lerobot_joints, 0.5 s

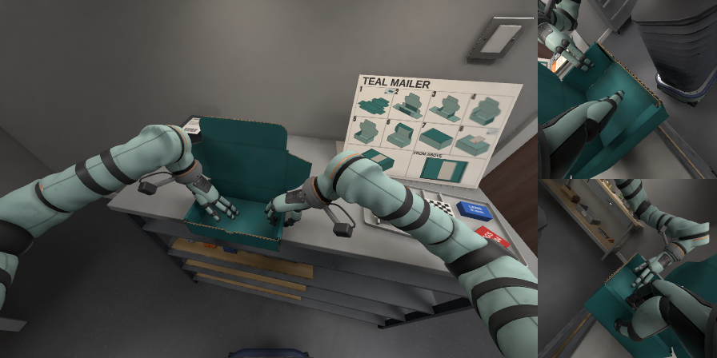R joints 61 43 -35 121 101 -90 23, 437 -32 886, 1 8 -100, 21 97 8, 14, tips 13 29 103, 18 55 105, 4 56 105. L joints 73 59 -48 105 125 -106 -5, 493 177 864, 6 35 -93, 12 93 36, 25, tips 47 -87 63, 22 -121 81, 4 -129 85. Torso joints 156. Base. Head 0 31. Camera 208 0 1270, 70 0 -71, 0 -100 0
{"right_j1.pos": 60.7, "right_j2.pos": 43.3, "right_j3.pos": -35.0, "right_j4.pos": 121.4, "right_j5.pos": 101.5, "right_j6.pos": -90.2, "right_j7.pos": 23.5, "right_grip.pos": 18, "right_thumb_x.pos": 13.4, "right_thumb_y.pos": 28.8, "right_thumb_z.pos": 103.0, "right_index_x.pos": 17.6, "right_index_y.pos": 55.5, "right_index_z.pos": 105.1, "right_middle_x.pos": 3.5, "right_middle_y.pos": 56.1, "right_middle_z.pos": 104.9, "left_j1.pos": 72.6, "left_j2.pos": 58.7, "left_j3.pos": -47.5, "left_j4.pos": 105.0, "left_j5.pos": 125.0, "left_j6.pos": -106.5, "left_j7.pos": -5.4, "left_grip.pos": 31, "left_thumb_x.pos": 47.0, "left_thumb_y.pos": -87.0, "left_thumb_z.pos": 62.5, "left_index_x.pos": 22.2, "left_index_y.pos": -120.6, "left_index_z.pos": 81.0, "left_middle_x.pos": 3.6, "left_middle_y.pos": -128.7, "left_middle_z.pos": 85.4, "t1.pos": 156.3, "forward.pos": 0.0, "left.pos": 0.0, "turn_left.pos": 0.0, "pan.pos": -0.1, "tilt.pos": 31.4}

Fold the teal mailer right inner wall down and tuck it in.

{"right_j1.pos": 52.1, "right_j2.pos": 42.7, "right_j3.pos": -28.7, "right_j4.pos": 122.8, "right_j5.pos": 99.1, "right_j6.pos": -83.0, "right_j7.pos": 14.1, "right_grip.pos": 0, "right_thumb_x.pos": 14.5, "right_thumb_y.pos": 40.1, "right_thumb_z.pos": 99.6, "right_index_x.pos": 17.1, "right_index_y.pos": 42.6, "right_index_z.pos": 101.5, "right_middle_x.pos": 3.5, "right_middle_y.pos": 49.4, "right_middle_z.pos": 103.2, "left_j1.pos": 73.6, "left_j2.pos": 58.0, "left_j3.pos": -49.8, "left_j4.pos": 104.6, "left_j5.pos": 124.0, "left_j6.pos": -108.3, "left_j7.pos": -3.7, "left_grip.pos": 13, "left_thumb_x.pos": 47.0, "left_thumb_y.pos": -87.0, "left_thumb_z.pos": 62.5, "left_index_x.pos": 22.0, "left_index_y.pos": -120.4, "left_index_z.pos": 81.0, "left_middle_x.pos": 3.9, "left_middle_y.pos": -110.0, "left_middle_z.pos": 100.7, "t1.pos": 155.8, "forward.pos": -0.2, "left.pos": 0.0, "turn_left.pos": 0.0, "pan.pos": -0.2, "tilt.pos": 31.4}
